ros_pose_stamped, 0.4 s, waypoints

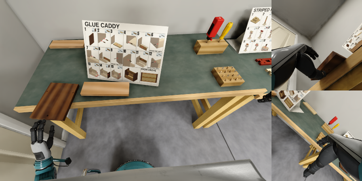R 270 -506 954, 0 0 -100, 100 0 0, 96, tips 15 -12 123, 21 106 124, 4 106 125. L 356 380 809, 100 6 0, 0 0 -100, 58, tips 15 -11 124, 21 -83 125, 4 -83 125. Base. Head -5 55. Camera 143 -6 1342, 57 -5 -82, -9 -100 0
right_pose: {position: {x: 0.2704, y: -0.5061, z: 0.9538}, orientation: {x: 0.707, y: 0.707, z: 0.000, w: 0.001}}
right_gripper: {position: 0.0960}
right_thumb: {thumb_x: 0.0150, thumb_y: -0.0119, thumb_z: 0.1231}
right_index: {index_x: 0.0212, index_y: 0.1056, index_z: 0.1243}
right_middle: {middle_x: 0.0040, middle_y: 0.1062, middle_z: 0.1253}
left_pose: {position: {x: 0.3559, y: 0.3801, z: 0.8087}, orientation: {x: -0.515, y: 0.482, z: -0.485, w: 0.516}}
left_gripper: {position: 0.0575}
left_thumb: {thumb_x: 0.0150, thumb_y: -0.0106, thumb_z: 0.1244}
left_index: {index_x: 0.0211, index_y: -0.0831, index_z: 0.1255}
left_middle: {middle_x: 0.0043, middle_y: -0.0833, middle_z: 0.1254}
base: {forward: 0.0000, left: 0.0000, turn_left: 0.000}
head: {pan: -0.086, tilt: 0.959}

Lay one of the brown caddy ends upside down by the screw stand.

right_pose: {position: {x: 0.2703, y: -0.5061, z: 0.9538}, orientation: {x: 0.707, y: 0.707, z: 0.000, w: 0.000}}
left_pose: {position: {x: 0.3842, y: 0.3823, z: 0.8065}, orientation: {x: -0.516, y: 0.483, z: -0.485, w: 0.515}}
left_gripper: {position: 0.0503}
left_thumb: {thumb_x: 0.0150, thumb_y: -0.0166, thumb_z: 0.1244}
left_index: {index_x: 0.0211, index_y: -0.0784, index_z: 0.1255}
left_middle: {middle_x: 0.0044, middle_y: -0.0813, middle_z: 0.1254}
base: {forward: 0.0001, left: 0.0000, turn_left: 0.000}
head: {pan: -0.084, tilt: 0.959}
